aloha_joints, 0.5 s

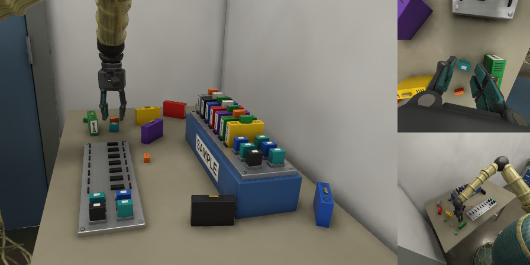R joints 120 8 63 113 -68 -60 12, 543 164 66, 0 -1 -100, -99 16 0, 42. Torso joints 555. Base. Camera 542 -950 435, 24 90 -37, 97 -24 5
[2.088, 0.133, 1.104, 1.976, -1.190, -1.055, 0.210, 0.38, 0.555, 0.000, 0.000, 0.000]

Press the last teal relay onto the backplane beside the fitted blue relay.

[2.076, 0.127, 1.083, 1.981, -1.212, -1.022, 0.228, 0.38, 0.555, 0.000, 0.000, 0.000]
